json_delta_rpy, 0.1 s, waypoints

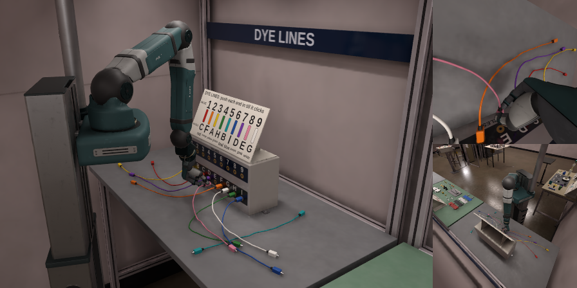R 362 281 60, 75 -4 -66, -51 59 -62, 2, tips 16 35 124, 16 59 125, 6 45 62. Base. Camera 118 -1139 737, 19 92 -34, 98 -21 -1

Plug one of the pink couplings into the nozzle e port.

{"arm": {"position": {"x": 7.9, "y": 3.9, "z": -0.1}, "rotation": {"roll": 1.7, "pitch": -0.4, "yaw": -2.5}, "grip": 0.00, "thumb": {"thumb_x": 2.4, "thumb_y": 12.4, "thumb_z": -4.1}, "index": {"index_x": 1.4, "index_y": -11.0, "index_z": -3.6}, "middle": {"middle_x": -0.1, "middle_y": -0.5, "middle_z": 0.4}}, "base": {"forward": -0.1, "left": 0.0, "turn_left": 0.0}}
